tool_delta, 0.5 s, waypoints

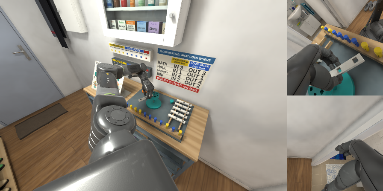R 573 27 -12, -1 100 0, 90 1 43, 96, tips 15 -12 123, 21 106 124, 4 106 125, -13 107 122, -28 104 102. L 25 505 576, 2 100 -3, -54 4 84, 16, tips 16 -31 124, 25 -62 125, 6 -62 125, -10 -43 56, -22 -42 51. Base. Head 65 40. Camera 637, 0 65 76, 100 0 0

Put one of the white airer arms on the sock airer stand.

R500500500 L500501500500500500514t500507500i500493500m500493500r500501503l500501501 B500500500
